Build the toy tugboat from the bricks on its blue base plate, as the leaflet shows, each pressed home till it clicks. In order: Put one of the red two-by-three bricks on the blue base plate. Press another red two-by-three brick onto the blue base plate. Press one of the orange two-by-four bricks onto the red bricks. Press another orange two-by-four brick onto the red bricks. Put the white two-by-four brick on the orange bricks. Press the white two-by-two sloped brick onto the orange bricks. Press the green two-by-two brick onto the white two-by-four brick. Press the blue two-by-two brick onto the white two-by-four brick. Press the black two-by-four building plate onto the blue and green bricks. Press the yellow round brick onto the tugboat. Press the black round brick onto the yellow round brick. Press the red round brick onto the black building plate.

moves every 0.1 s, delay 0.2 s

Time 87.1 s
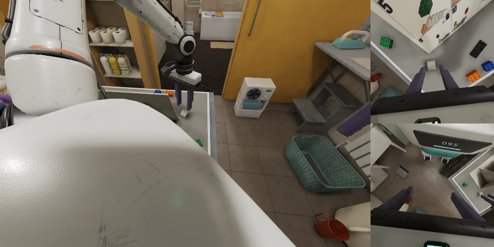C549 R556525259500600501441500581128e596492207 L502607371500600501421500561049e454490343 E554549

hold
hold
hold
L500503501
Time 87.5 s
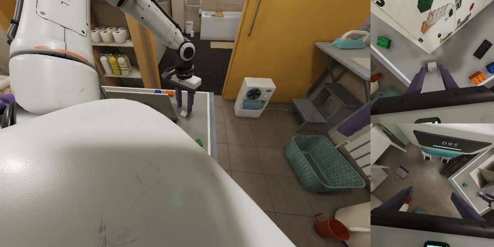C549 R556525259500600501441500581128e596492207 L502609371501600501421500561049e454491343 E554549

L500507501
L500510501
L500511500
L501511500e507504503
L501510500500501500500
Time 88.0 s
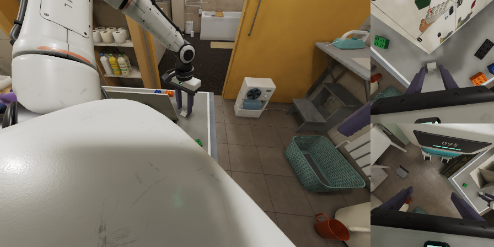C549 R556525259500600501441500581128e596492207 L502612372501600501421500561049e455493345 E554549

L501508500
L500506500
hold
hold
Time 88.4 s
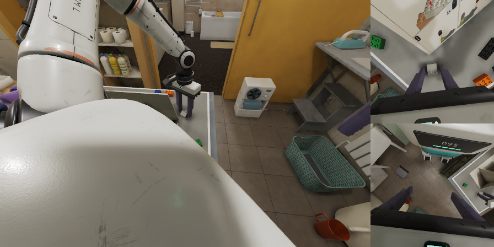C549 R556525259500600501441500581128e596492207 L502616372501600501421500562049e457494346 E554549

L500500500500500500460
L500500500500500500460
L500500500500500500460
hold
L500500500500500500462
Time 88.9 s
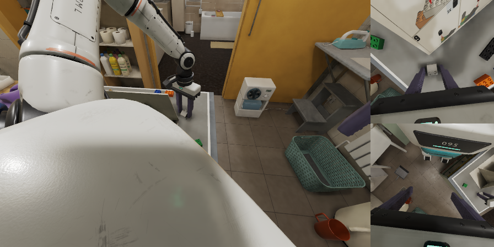C549 R556525259500600501441500581128e596492207 L502616372501600501421500562048e457494346 E554549

hold
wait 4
L500496500
L500491500
L500484500
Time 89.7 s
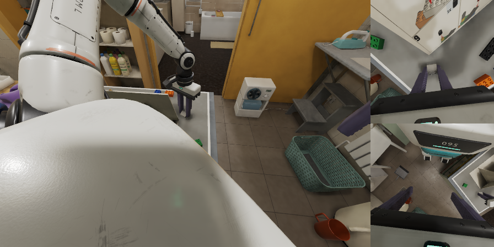C549 R556525259500600501441500581128e596492207 L502616372501600501421500562031e457494346 E554549

L498477501
L494470507e486488490
L488467514
L481470520
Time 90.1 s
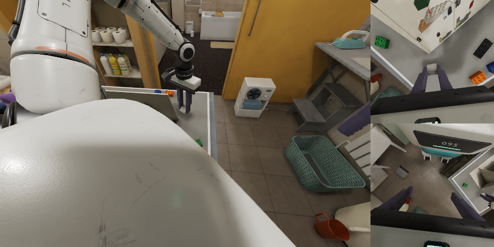C549 R556525259500600501441500581128e596492207 L502608372501600501421500562031e454491344 E554549

L474477522500502501500
L467484519500504500500e476501493
L462489515500507500500
L460494509500509501500
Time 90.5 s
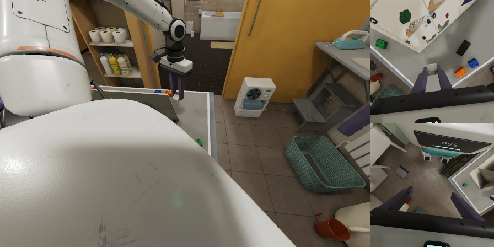C549 R556525259500600501441500581128e596492207 L493596381501600501423501563031e444490340 E554549

L458497505500510501500
L457499504501510501500
L456499504501510501500e480499485
L456499503500511501500
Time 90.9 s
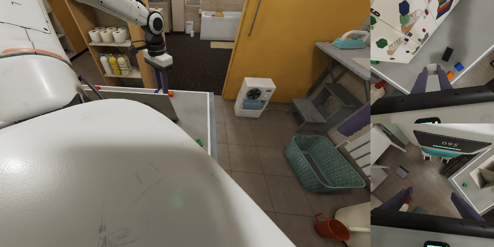C549 R556525259500600501441500581128e596492207 L472593385502600501433501575031e428492334 E554549

L457499503500511501500
L457499503500511501500
L456499502500510501500
L457499502500510501500e488500489
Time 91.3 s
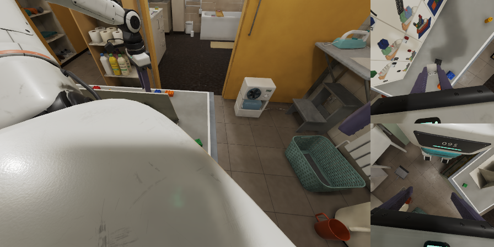C549 R556524259500600501441500581128e596492207 L453593386502600501447501585031e420492327 E554549

L457499503500511501500
L457500504500511501500
L457500504500511501500
L457499503500511501500
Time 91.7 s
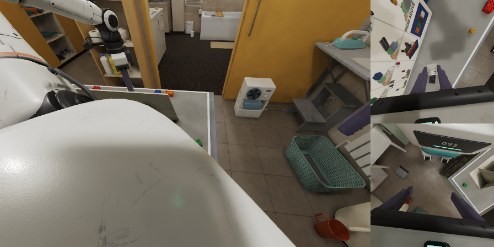C549 R556525259500600501441500581128e596492207 L436593387502600500459500591031e415492323 E554549

L457499503500510500500
L457500503500510500500e492506495
L457500503500511501500
L456499503500511501500
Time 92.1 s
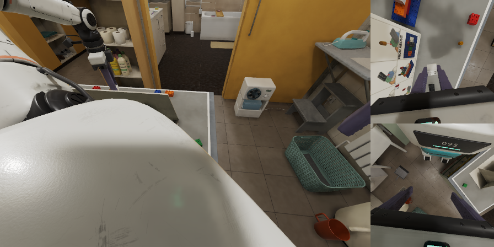C549 R556525259500600501441500581128e596492207 L418592389502600500474501597031e410496320 E554549

L456499503501511501500
L457500503501511501500
L457500503500510501500
L457499504500510501500
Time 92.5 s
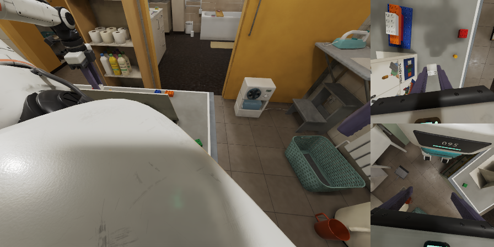C549 R556525259500600501441500581128e596492207 L396592390502600500493500600031e405502318 E554549

L457499503500511501500
L458500501500511501500
L458500498500510501500
L460500490500508501500
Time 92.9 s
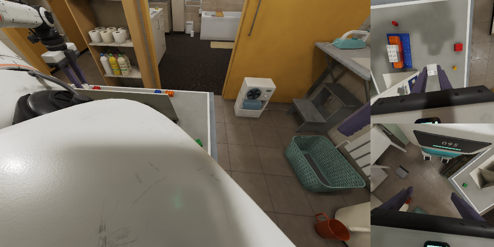C549 R556525259500600501441500581128e596492207 L378592391502600500509500600031e404511322 E554549

L463501481500506501500
L469502472500504500500e491497483
L475502465
L479502462
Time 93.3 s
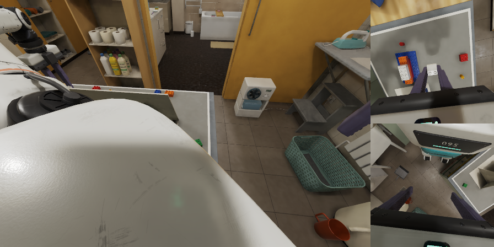C549 R556525259500600501441500581128e596492207 L362593383502600500519500598031e401515320 E554549

L480503462
L482506462
L484510465500500500500
L491516475
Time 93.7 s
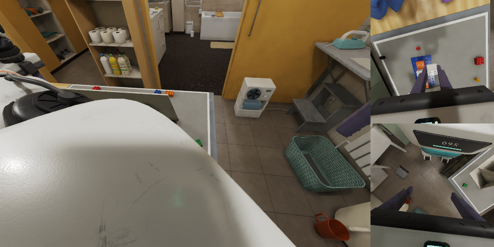C549 R556525259500600501441500581128e596493207 L354594369501600500519500598031e396512309 E554549

L498520487e497502492
L501517496
L502510499
L502505500
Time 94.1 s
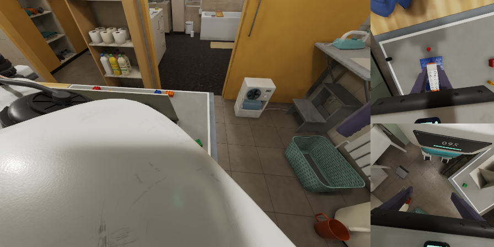C549 R556525259500600501441500581128e596493207 L351602359502600500519500598031e393512301 E554549

L500501500
hold
hold
L502501499
L504502498
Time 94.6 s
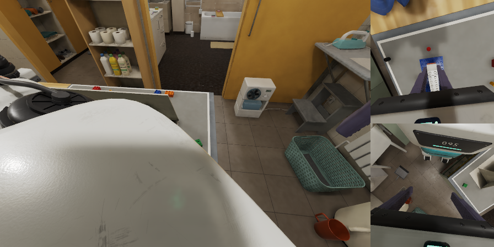C549 R556525259500600501441500581128e596493207 L351603359501600500519500598031e393513301 E554549

L503502498
hold
hold
hold
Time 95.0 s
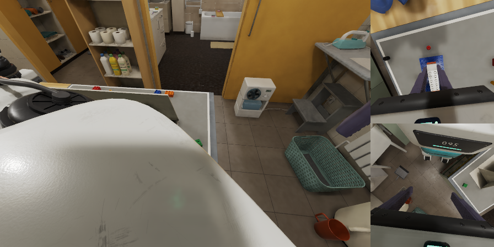C549 R556525259500600501441500581128e596493207 L352604359501600500519500598031e393512300 E554549

hold
L499500500
hold
L500501500
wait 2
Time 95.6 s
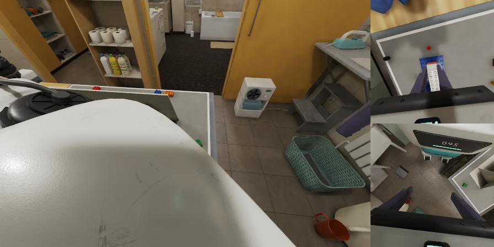C549 R556525259500600501441500581128e596493207 L352604359501600500519500598031e393513300 E554549

hold
L500501500
L500502499
L500503500
L500504500
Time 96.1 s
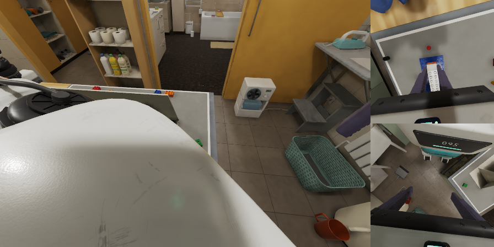C549 R556525259500600501441500581128e596493207 L352605359501600500519500598031e392513300 E554549

L500505500
L500506500
L500507500
L500508500
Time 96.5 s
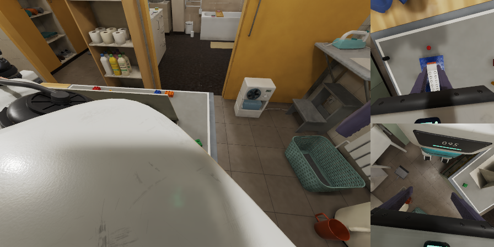C549 R556525259500600501441500581128e595493207 L352605359501600500519500598031e392513300 E554549

hold
L500506500
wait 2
L500504500
L500503500
L500501500
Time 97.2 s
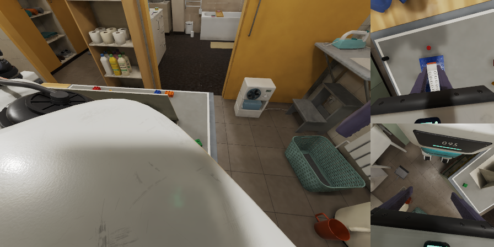C549 R556525259500600501441500581128e596493207 L352606359501600500519500598031e392513300 E554549

L500500500
L500498500
L500497500
hold
hold
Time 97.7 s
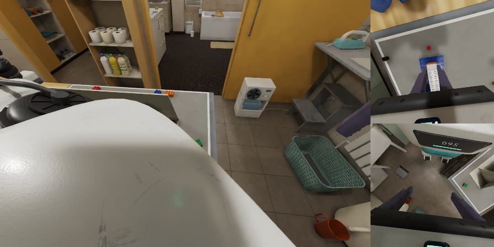C549 R556525259500600501441500581128e596492207 L352605359501600500519500598031e392513300 E554549

hold
L500501500
L500503500500499500517
hold
L500500500500500500500
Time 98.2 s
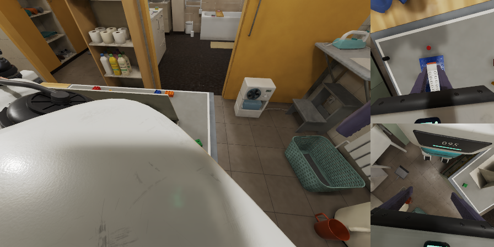C549 R556525259500600501441500581128e596493207 L352605359501600500518500598031e392513300 E554549

hold
hold
hold
hold
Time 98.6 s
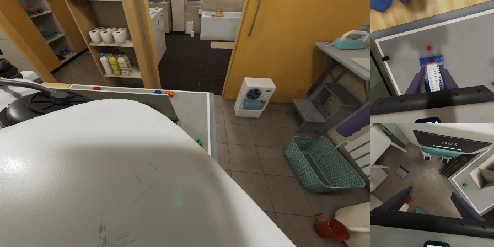C549 R556525259500600501441500581128e596493207 L352605359501600500518500598048e392513300 E554549

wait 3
L500497500
L500491500
L500483499
L501477502
L505472512e507488508
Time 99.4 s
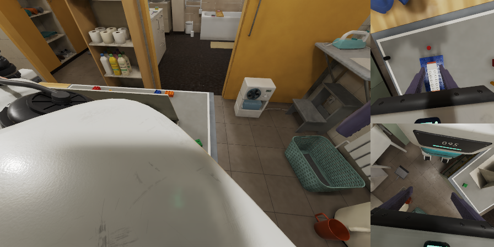C549 R556525259500600501441500581128e596493207 L352602359501600500518500598048e393511299 E554549

L511471522
L516476530
L517480535
L519484537
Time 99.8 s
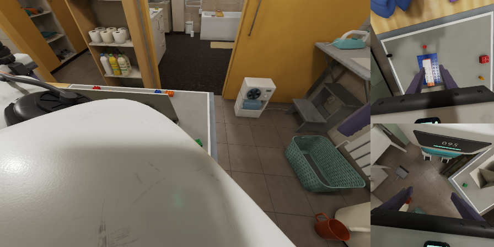C549 R556525259500600501441500581128e596492207 L355590365501600500518500598048e395507302 E554549

L521486537
L525487534500502500500e515499526
L530488530500503500500
L535490523501504500500
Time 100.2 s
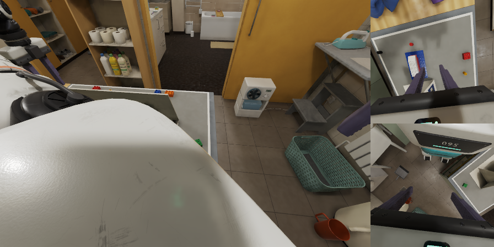C549 R556525259500600501441500581128e596492207 L364583381501600500519500598048e400508314 E554549

L539493516501505500500
L542496508501507500500e505483495
L544499502500508499500
L545499499500508499500
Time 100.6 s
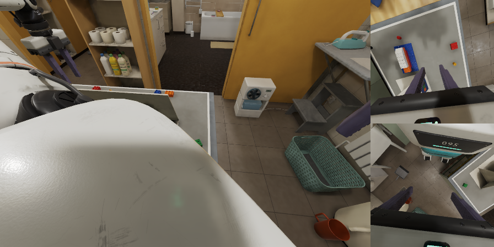C549 R556525259500600501441500581128e596492207 L382579390500600500527500596048e405502319 E554549

L545499498500507499500
L544500497500508499500
L544500497500508499500e505488497
L545500497500508499500
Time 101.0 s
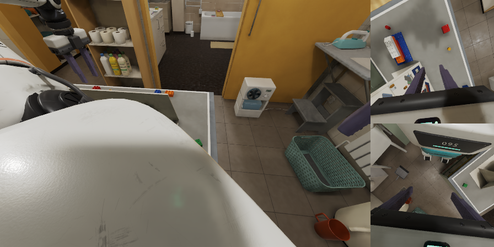C549 R556525259500600501441500581128e596492207 L399579390501600499537500593048e406498316 E554549

L545501497500508500500
L545501497500508500500
L545500496500508499500
L544500496500508499500e508496505
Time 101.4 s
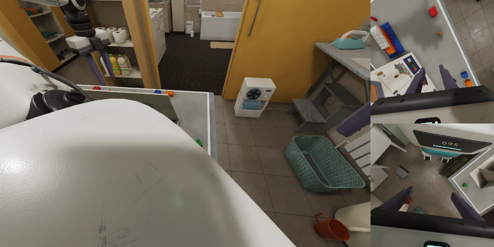C549 R556525259500600501441500581128e596492207 L422579388500600500549500587048e409493316 E554549

L544500496500508499500
L544499496500507499500
L543499497500508499500
L544500497500508499500e511500514
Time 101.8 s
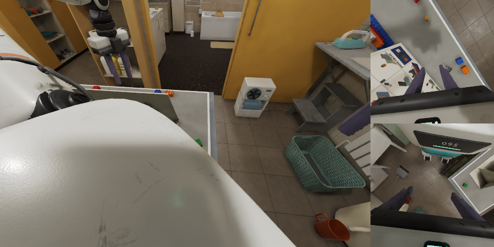C549 R556525259500600501441500581128e595492207 L439579387500600500558500581048e412491318 E554549

L545500497500508500500
L545500497500508500500
L544500497500508499500
L544500497500508499500e516505518
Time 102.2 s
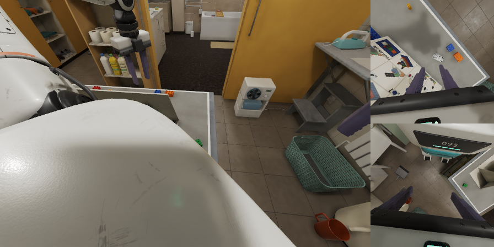C549 R556525259500600501441500581128e596492207 L461579385500600500569500573048e418492326 E554549

L545500496500508499500
L546500496500508499500
L545499497500507499500e524502518
L544499498500507499500
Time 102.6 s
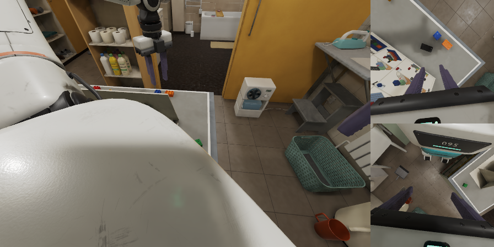C549 R556525259500600501441500581128e595492207 L480579384500600500577500564048e426495334 E554549

L545499498500508499500e532495513
L545499497500508499500
L545499497500508499500
L544499497500508499500
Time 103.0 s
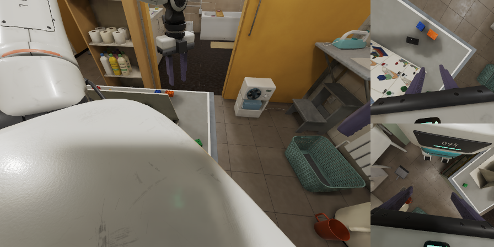C549 R556525259500600501441500581128e595492207 L500578383500600499584501554048e440493341 E554549

L544500497501508499500
L544501494501508499500e537494503
L543504489500508499500e532499504
L535508480500507499500
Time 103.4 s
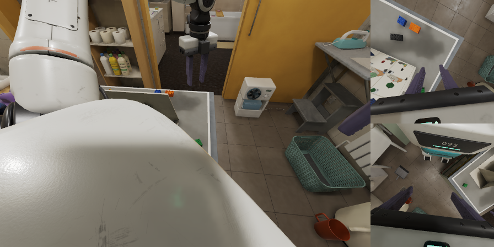C549 R556525259500600501441500581128e596492207 L517579381500600499589501545048e453491343 E554549

L525513471500505499500e509507504
L513515464500503499500e497508504
L503517461
L498518460
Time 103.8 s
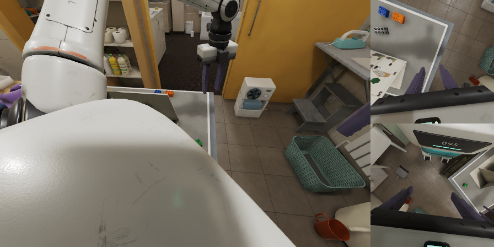C549 R556525259500600501441500581128e596492207 L530584369500600499593501536048e463493345 E554549

L495519460
L494519460
L494519460
L493519460e500504502
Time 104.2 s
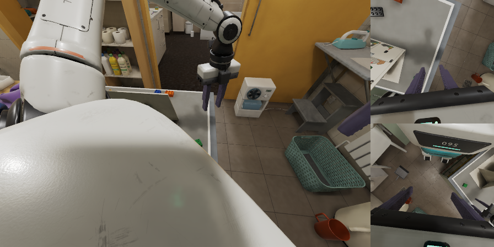C549 R556525259500600501441500581128e596492207 L529591353500600499593500536048e462492345 E554549

L494518461
L495515467e504506504
L496512474e502509506
L497509482
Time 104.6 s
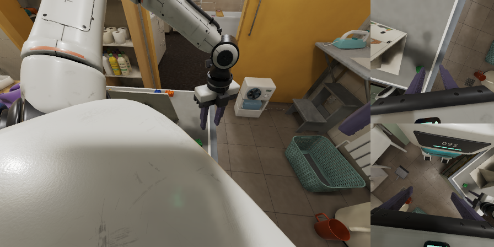C549 R556524259500600501441500581128e595492207 L527600335500600500593500536048e464492345 E554549

L498505490
L500502495
hold
hold
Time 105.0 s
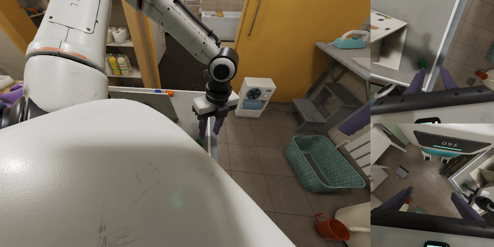C549 R556524259500600501441500581128e595492207 L526602329500600499593500536048e465493346 E554549

hold
Le501496498
Le507487492
Le511479486
Le513478484
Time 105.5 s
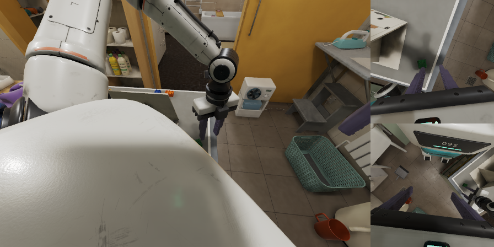C549 R556524259500600501441500581128e596492207 L526602329501600499593500536048e465493345 E554549

Le511482486
hold
hold
L498501500
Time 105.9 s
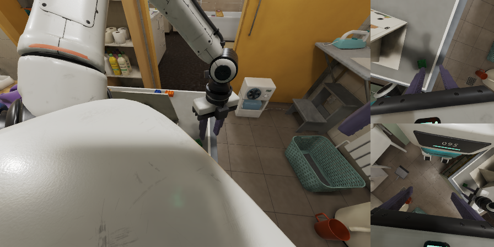C549 R556525259500600501441500581128e595492207 L526602329501600499593500536048e470484339 E554549

L495503500e494505505
L491506499500501500500e489510509
L487509498e485513511
L485510497e484515511
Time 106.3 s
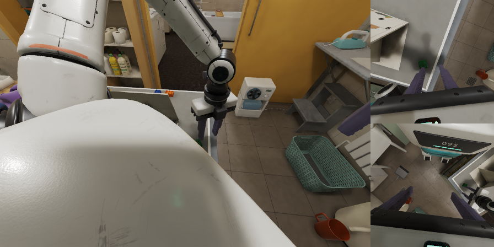C549 R556525259500600501441500581128e595492207 L524603329500600499593500536048e470485340 E554549

L485510498e484516511
L486511498e486516510
L488513499
L493515499
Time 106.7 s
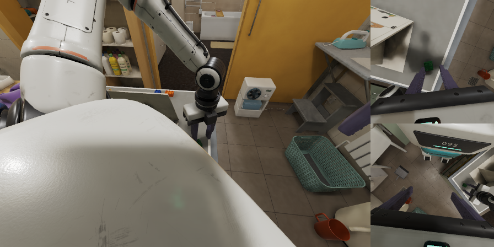C549 R556525259500600501441500581128e596492207 L518608328501600499594500535048e463491344 E554549

L498516499
L500513500
L500508501
L500504500
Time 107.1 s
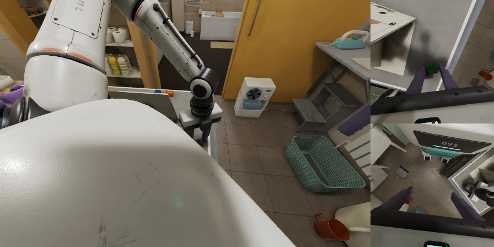C549 R556525259500600501441500581128e595492207 L515615328500600499594500535048e464496347 E554549

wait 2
L500499500500500500460
L500500500500500500460
L500500500500500500460
hold
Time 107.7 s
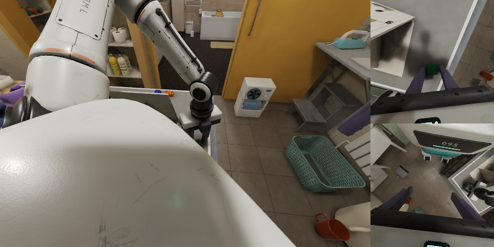C549 R556525259500600501441500581128e596492207 L516616328500600499594500535048e464496347 E554549

L500500500500500500465
hold
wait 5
L500497500
L500493500
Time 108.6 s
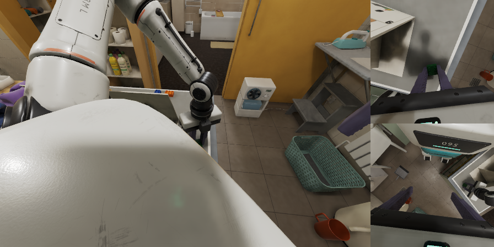C549 R556525259500600501441500581128e596492207 L516616328500600499594500535031e464496347 E554549

L503486500
L507482501
L515479504
L523477507500498500500
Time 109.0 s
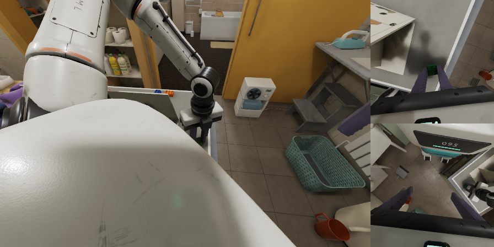C549 R556525259500600501441500581128e596492207 L516611328501600499593500536031e463495347 E554549

L522478515500494500500
L517481523500490500500
L512484530500486499500
L508486533500485500500
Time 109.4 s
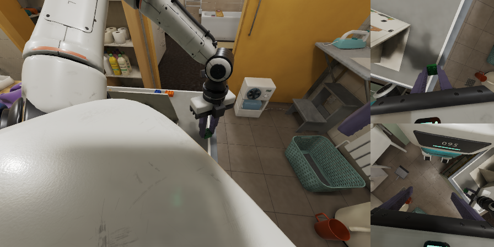C549 R556525259500600501441500581128e595492207 L525602333500600499591500541031e464492345 E554549

L506486534501484500500
L506486534501484500500
L505487534500484500500
L505487534500483500500
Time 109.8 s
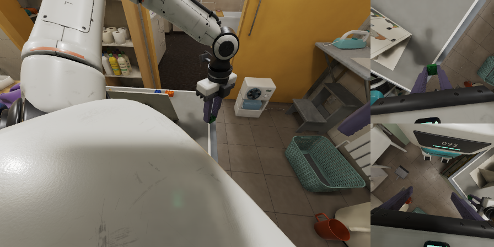C549 R556525259500600501441500581128e596492207 L529594349501600499577500564031e461493345 E554549

L505487534501483500500
L505487534501484501500
L504487534501484500500
L500487533500483500500
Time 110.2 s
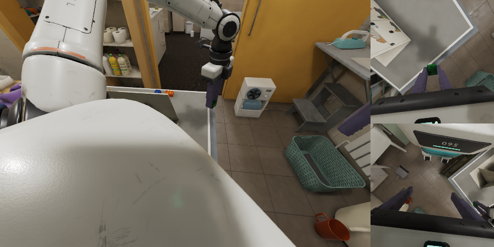C549 R556525259500600501441500581128e596492207 L530589362501600499561500579031e462493345 E554549

L492488531500483500500
L485490527501484500500
L475491520501486500500
L469493513500488500500
